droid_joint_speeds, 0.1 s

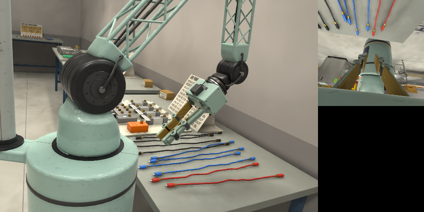R joints 58 35 138 4 52 1, 196 -225 185, -32 62 -72, -89 -46 0, 30. Torso joints 153. Base. Camera -617 -176 534, 96 -1 -29, 3 -99 13

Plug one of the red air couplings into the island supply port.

[0.00, 0.01, -0.01, 0.00, 0.00, 0.00, 0.83, -0.093, 0.000, 0.000, 0.00]
